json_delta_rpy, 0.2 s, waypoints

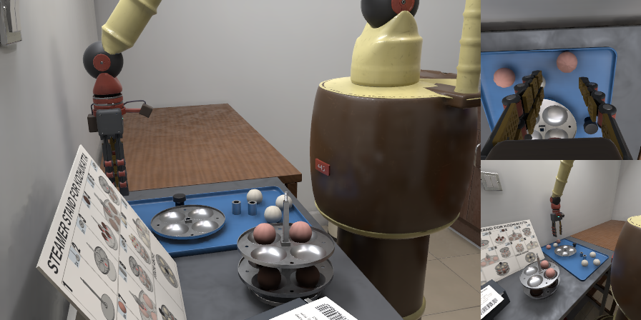R 669 -131 109, -1 1 -100, -18 -98 0, 54. Camera 799 912 490, -37 -88 -31, -92 39 -2

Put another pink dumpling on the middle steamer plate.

{"arm": {"position": {"x": 13.4, "y": -15.7, "z": -29.9}, "rotation": {"roll": -0.4, "pitch": -0.6, "yaw": 0.0}}}
